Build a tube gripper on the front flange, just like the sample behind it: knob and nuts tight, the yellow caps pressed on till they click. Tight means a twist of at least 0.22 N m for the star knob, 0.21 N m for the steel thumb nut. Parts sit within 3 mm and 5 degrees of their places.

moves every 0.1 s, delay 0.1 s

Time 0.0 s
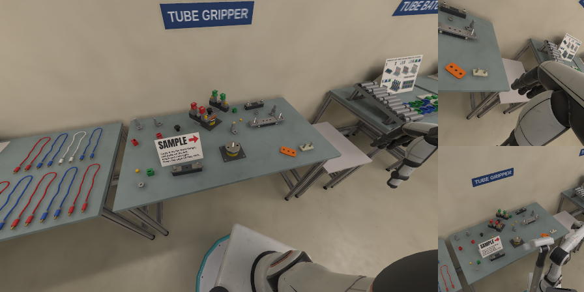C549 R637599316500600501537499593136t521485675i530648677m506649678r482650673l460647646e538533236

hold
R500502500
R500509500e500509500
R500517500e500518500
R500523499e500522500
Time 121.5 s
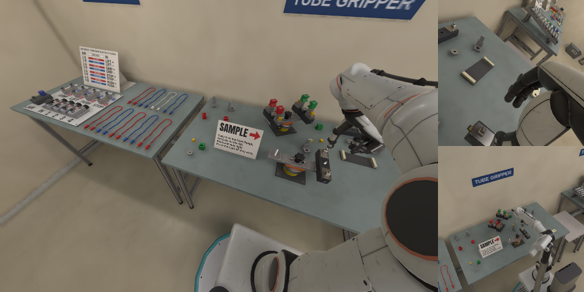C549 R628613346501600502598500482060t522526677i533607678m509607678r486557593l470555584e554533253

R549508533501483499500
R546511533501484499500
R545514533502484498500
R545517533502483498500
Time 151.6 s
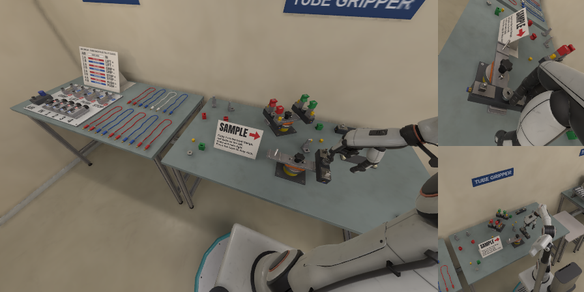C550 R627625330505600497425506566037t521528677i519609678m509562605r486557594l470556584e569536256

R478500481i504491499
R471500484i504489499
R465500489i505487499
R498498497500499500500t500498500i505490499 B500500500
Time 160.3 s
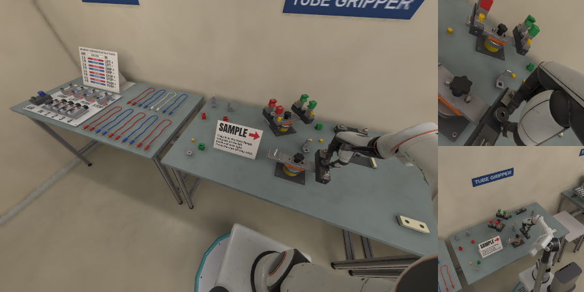C549 R617627336501600501522499598003t518548675i523581677m510564589r485561579l469560572e541532235

hold
R494499500500503501500t507519493
R495499501500506501500
R495498501500508501500
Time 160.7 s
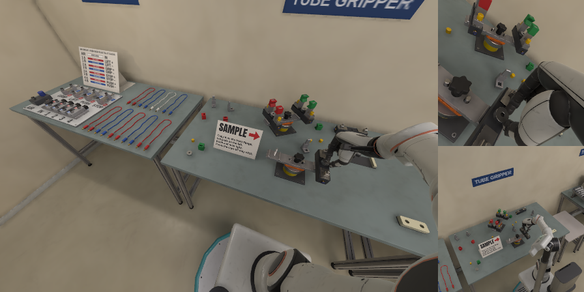C549 R617627336501600501525499597000t515551674i524580677m510564589r485561579l469560572e541532235

R495498500500508501500t509521494i504475490
hold
R494498501500501500500
hold
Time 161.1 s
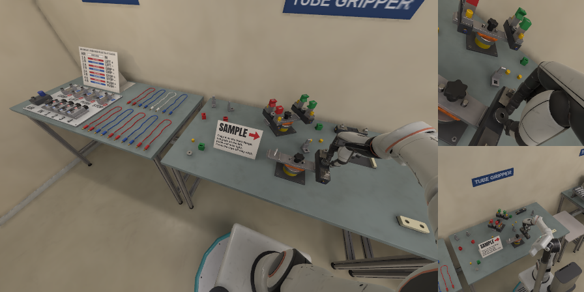C549 R617627336501600501534499594000t514552674i524579677m510564589r485561579l469560572e540532233

hold
R496499500500503501500t510522493i503475490
R497499500500507501500
R496499500500508501500t510523492i505475489
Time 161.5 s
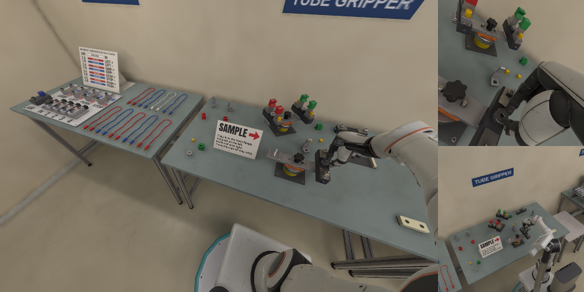C549 R617627336501600501536499593000t514552674i523578677m510564589r485561579l469560572e540533233

R496499500500507500500t510524492i505474489
R496499500500505500500
R495499501
hold
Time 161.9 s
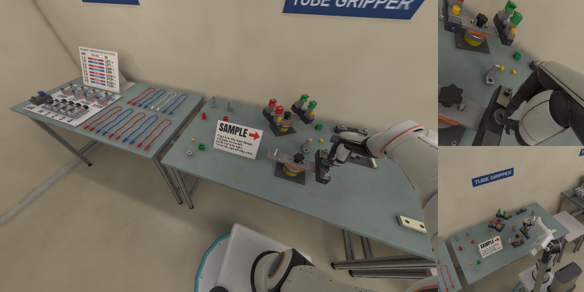C549 R618627336501600501545498589000t513554674i523577677m510564589r485561579l469560572e539533231

Ri505475489
R499499499500500500500t508506498
Ri505475489
Rt508507498i505475489
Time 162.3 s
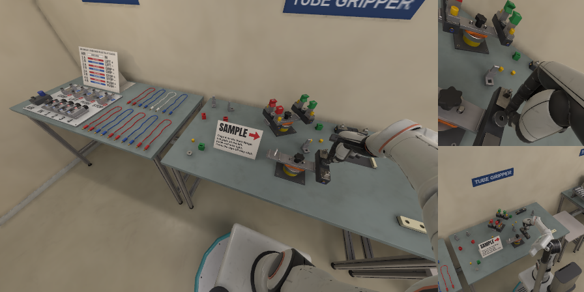C549 R618627336502600501546498589000t515569669i524574677m510564589r485561579l469560572e540533232

Rt509508498i505475489
R500499499
Rt510509497i505474488
R499500499t510510497
Ri505474488
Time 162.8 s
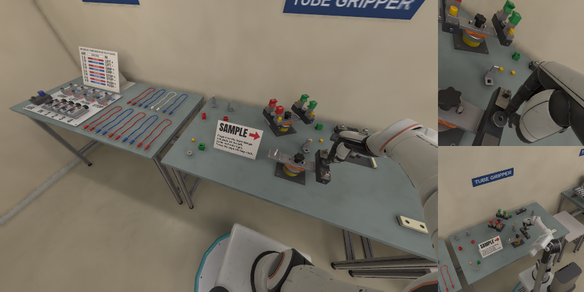C549 R618627337502600501546498589000t513568669i524574677m510564589r485561579l469560572e540533232

R500499499
hold
Rt511511497i505473488
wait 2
Rt511509497i505476489r500500501l500499501
Rt508494502i501495496m500497505r500499502l500500503
Rt505475506i498518502m499498511r500497509l501498506
Rt504471506i498522501m499499513r501495509l502497510
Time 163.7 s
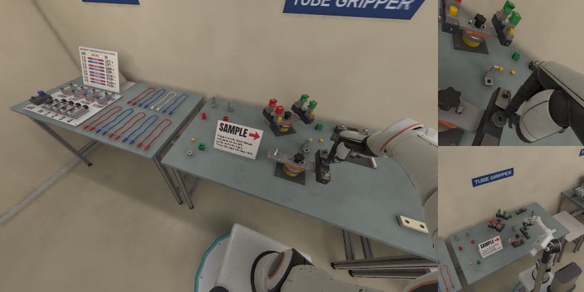C549 R618627337502600501546498589000t513567670i524574677m510564590r485560580l468559573e540533232

Rt504471506r500498510l501497508
Rt509477504i499514500m500499504r500500506l501499505
Rt509486502m500500502r500500503
Rt504496500i499506500r500501502l501500501
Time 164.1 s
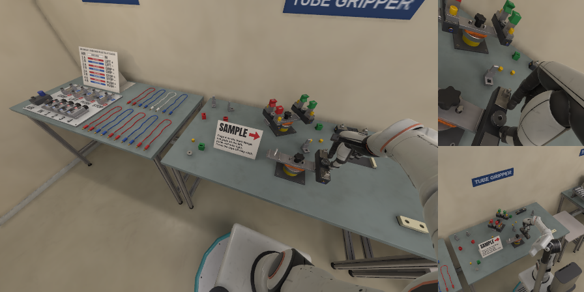C549 R619627336502600501546498589023t518535677i522596678m509562604r486556592l470556583e540533232

Rt501498500i499502500
Ri500499500
Rt500499500
hold
Rt499502500i500497500r500500499
Rt499506499i500493499m500500497r500500497l500500498
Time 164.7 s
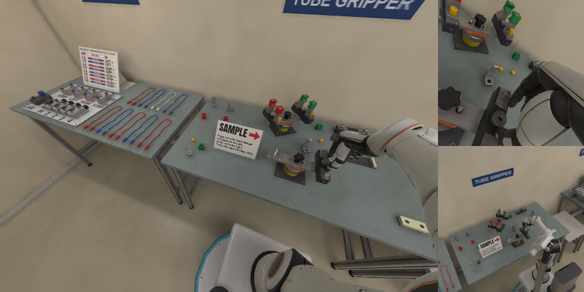C549 R618626336501600501546498589027t522533676i521600678m509562605r486557594l470556584e540533232

Rt500509499i501490498m500499495r500500496l500500496
R499500500t500499500i500501500m500500501r500500501l500500501
R497500498
R500500500i500505501
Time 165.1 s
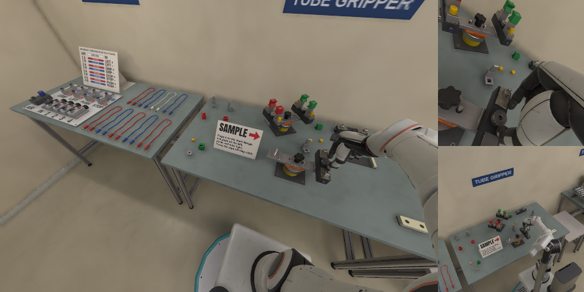C549 R618627336502600501546498589022t522535676i521596678m509562603r486557593l470556583e540533232

Rt500497501i500503500
hold
Ri499500500
Ri500499500
R500498499t499498500
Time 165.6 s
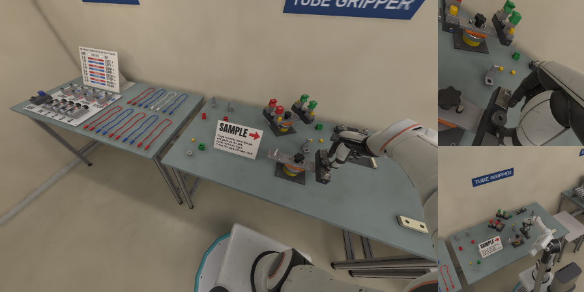C549 R618627336501600501546498589026t522534677i521601678m509562605r486557594l470556585e540533232

R500492499
R499486500
R499486500t501500500
R499489500500498500500t501501500
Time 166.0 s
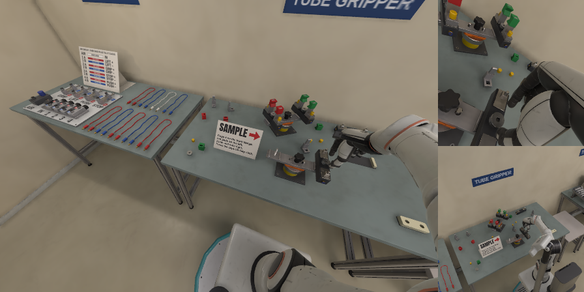C549 R618623336502600501546498589027t521532677i522600678m509562605r486557594l470556585e539533231

R499494499499489500500t500501500
R499498499499481500500t500501500
R498500500500478501500
R498499500500476501500
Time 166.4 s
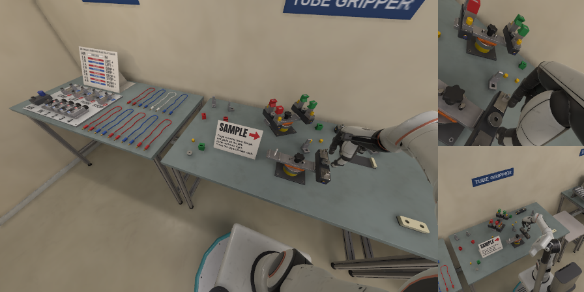C549 R618621336502600501531499595026t521533677i522600678m509562605r486557594l470556585e540533233

R498500499500472501500
R498500499500470501500
R497500499500466501500
R497501499499462501500
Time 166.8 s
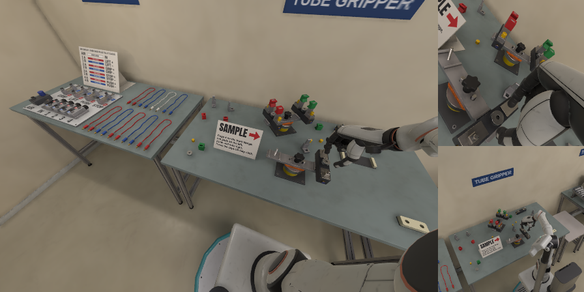C549 R617620336502600501484499599026t521534677i522600678m509562605r486557594l470556585e546532239

R497501499499460502500
R497500499499459502500
R497500499498459502500
R496501500498460502500
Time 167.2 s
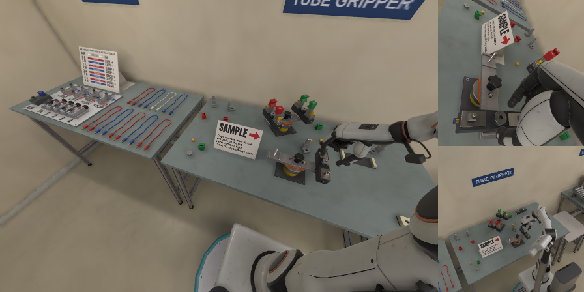C549 R615620336501600502430500571026t521534677i522600678m509562605r486557594l470556585e560533250

R497506500498473502500
R499512500
R499512499
R499510498499500501500
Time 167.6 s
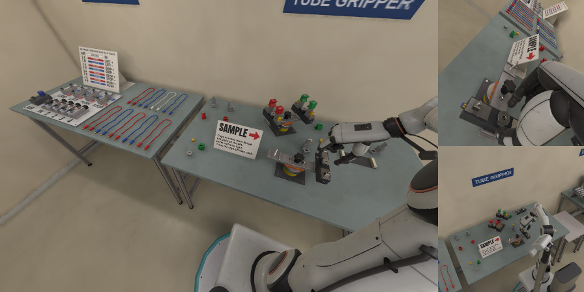C549 R614624336500600501411499546026t521534677i522600678m509562605r486557594l470556585e569536259

R500507498
R500505499
hold
hold
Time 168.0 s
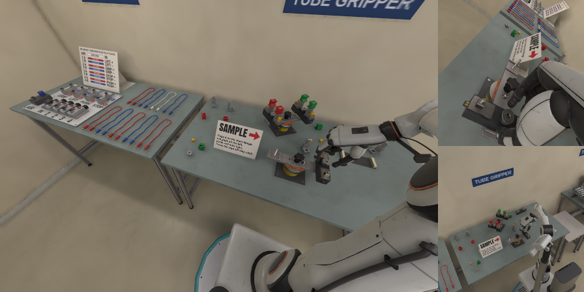C549 R614627336499600500411499546026t521534677i522600678m509562605r486557594l470556585e570537260

hold
Rt500505500i500496500
R499498500i500495500
Rt500505500i500495500
Rt500504500i500495500
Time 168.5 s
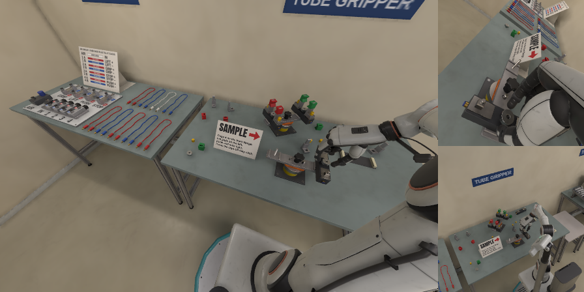C549 R614626336499600500411499546020t522538677i522596678m509562605r486557594l470556585e570537260

Rt500504500i500495500
Rt500504500i500495500
Rt500499500i500495500
Rt500499500i500494500
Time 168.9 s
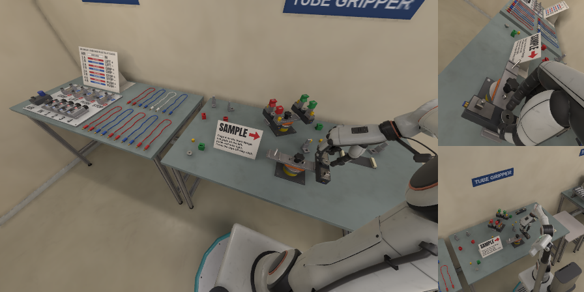C549 R614626336499600500411499546013t522541677i522590678m509562605r486557594l470556585e570537260

Rt500502499i500498499
Rt500514497i501489496m500500498r500500498l500500498
Rt502524493i503479492m500499495r500500496l501500496
Rt503530490i505471489m500500495r500500496
Rm500500495r500500496l501501496
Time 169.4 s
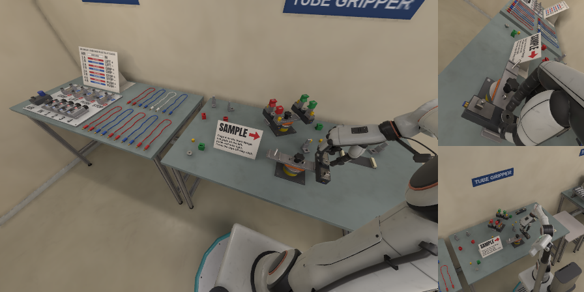C549 R614627336499600500411499546010t521543676i522588678m509562602r486557591l470556582e570537260

Rm500500496r500500496l501501496
Rm500500496r500500496
R499499499500505500500m500500496r500501496l500501497
R499499500500510500500m500500496r500501496l500501497
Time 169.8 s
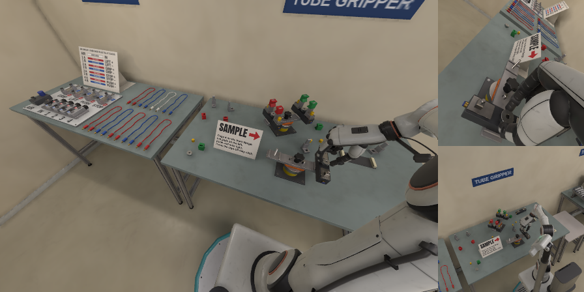C549 R614627336499600500412499547010t521544676i523587678m509562596r486557586l470557577e570537260

R499499500500511499500m500500496r500501496l500501497
R499499500500510499500m500500496r499501497l500501497
R499498500501507500500
Rt507530491i503473490m500501497r499502498l500501498
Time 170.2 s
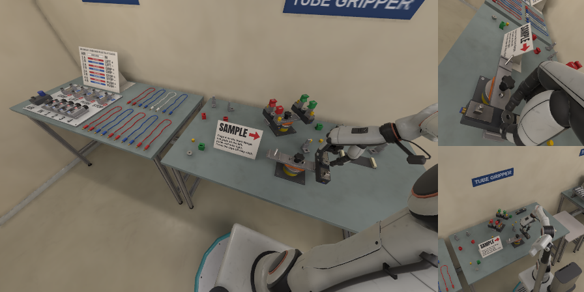C549 R614627336499600499420500560010t518543676i524587678m509562591r486558581l469559573e567535257

hold
Rt509530490m500501499r500502499
hold
R500499500500503500500
R500499500500507500500
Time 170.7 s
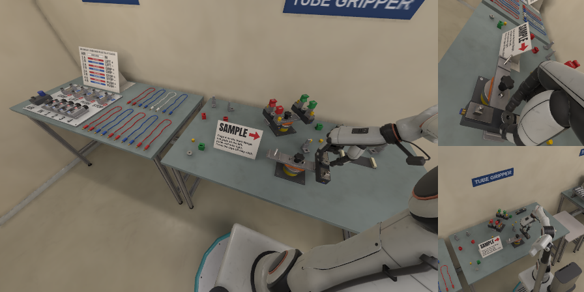C549 R614626336499600500420499560011t518542676i522587678m509563589r486560580l469559572e567535256

R500499500500509499500
R500499500501508499500t510531490i504474490r500501499
R500499500501505500500
hold
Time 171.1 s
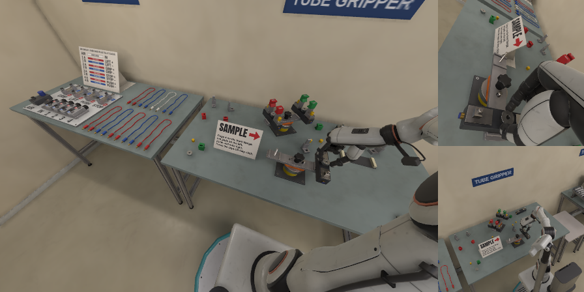C549 R614627336500600500427500568011t518542676i522587678m509564589r486561580l469559572e565534254

R500499500
hold
R499499499500501500500
R499499499500504500500t510531490
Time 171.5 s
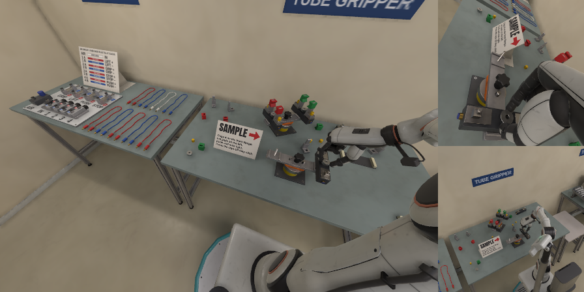C549 R614626336499600500428499570011t519543676i522587678m509564589r486561579l469559572e564534254

R499499498500507500500
R499499498500508500500
R499499499500508500500
R499499499
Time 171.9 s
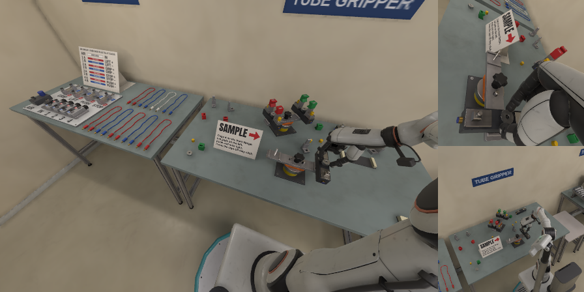C549 R614626336499600500435499576011t519543676i522587678m509564589r486561579l469559572e563534252

Rt511531490i504475491
hold
hold
R499499499500504500500
R499499499500508500500t512531489
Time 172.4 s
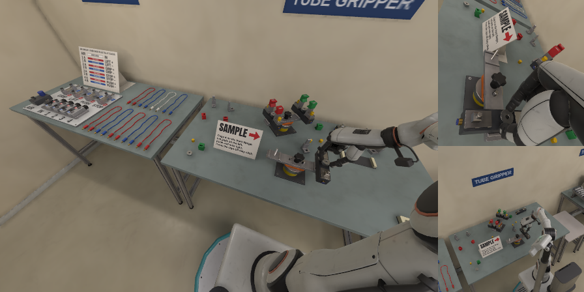C549 R614626336499600500437499578011t519543676i522587678m509564589r486561579l469559572e562534252

R499499498500509500500
R499499499500508499500
R499499499500505499500
hold
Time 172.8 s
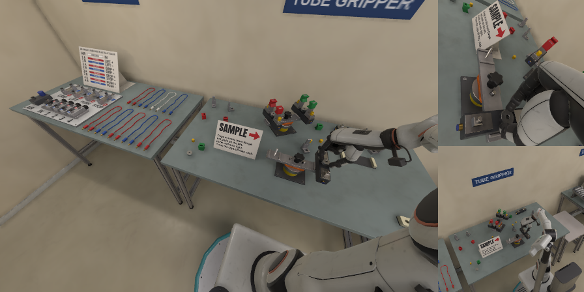C549 R614626336500600500446500584010t519543676i522587678m509564589r486561579l469559572e559533250

hold
Rt506516496i502487496
R500499500t499500500i500499500
R500498500t500499500i500501500
Rt501499500i500502500
R501498499t501499500
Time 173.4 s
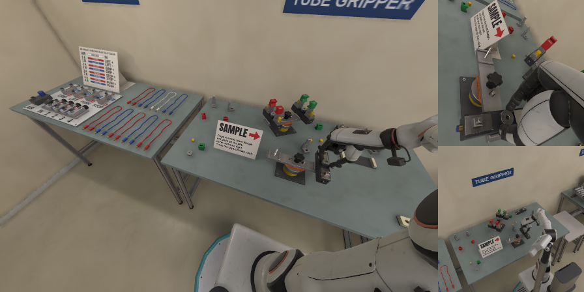C549 R614626336500600500447500585013t518541677i522588678m509564589r486561579l469559572e559533249

R500497499t501498500i500502500
R500494499t501493500i499509500m500499506r500498505l501498505
R500489500t501490500i499513500l500498504
R501482502t501493500i499509500m499499511r500496506l501497508
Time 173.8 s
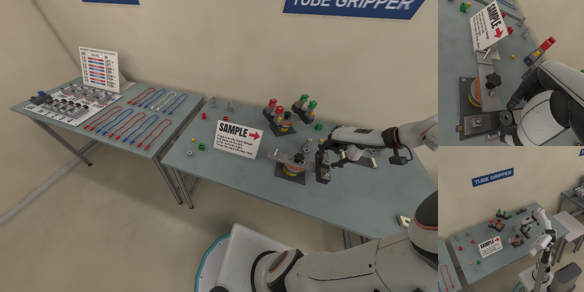C549 R614624336500600500447500585022t520536677i522596678m509563593r486559582l469558575e558533249

R501478505500499500500m499500509r500498507l500499504
R504480515500495500500t501499500m500500508r500499506
R506483527500491500500m500500503r500501505l500500502
R508488539500487500500m500500503r500500503
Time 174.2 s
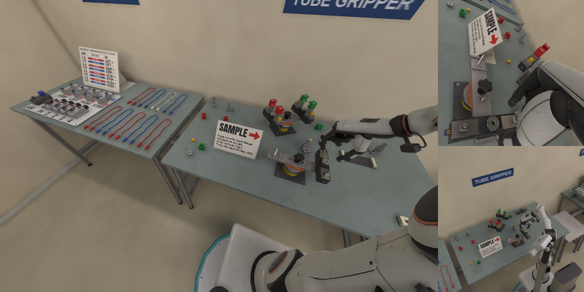C549 R616616341500600500443500582030t521531677i521602678m509562603r486557590l469556580e559533250

R510491546500485500500r500500503l501500502
R509496549500484501500l501500502
R508501550500484501500l500500502
R508506547501485500500l500500502
